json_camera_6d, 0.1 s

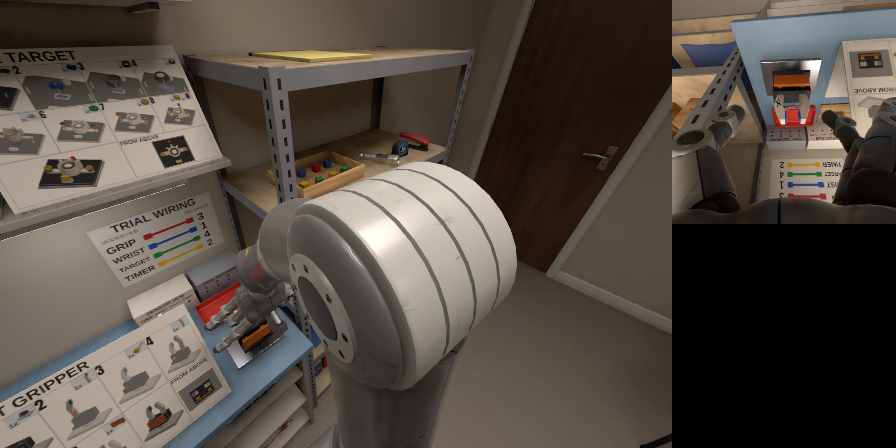R -205 242 723, -23 59 78, -80 34 -50, 107, tips 0 -66 176, 30 123 158, 0 64 178, -30 123 158. Base. Camera 852, 0 -81 -59
{"arm": {"position": [-0.205, 0.242, 0.723], "rotation": [0.558, 0.734, -0.387, -0.796, 0.342, -0.499], "gripper": 0.107, "thumb": [0.000, -0.066, 0.176], "index": [0.030, 0.123, 0.158], "middle": [0.000, 0.064, 0.178], "ring": [-0.030, 0.123, 0.158]}, "base": [0.000, 0.000, 0.000]}

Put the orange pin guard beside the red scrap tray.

{"arm": {"position": [-0.227, 0.248, 0.729], "rotation": [0.606, 0.733, -0.308, -0.740, 0.378, -0.557], "gripper": 0.107, "thumb": [0.000, -0.066, 0.176], "index": [0.030, 0.125, 0.157], "middle": [0.000, 0.064, 0.178], "ring": [-0.030, 0.125, 0.157]}, "base": [0.000, 0.000, 0.000]}
